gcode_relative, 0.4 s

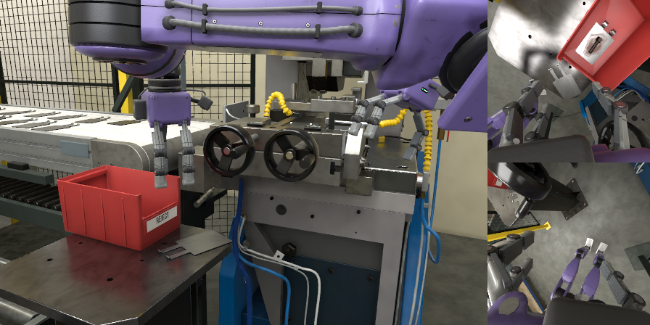R 422 3 1089, -5 43 -90, -2 -90 -43, 128. L 524 451 1047, 0 0 -100, 100 9 0, 94. Camera -241 549 1263, 92 -31 -25, -32 -95 1

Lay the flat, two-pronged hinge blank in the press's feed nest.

T2 G91 G1 X-31.6 Y-25.0 Z2.3 A0.5 B0.1 C13.2 S93.8
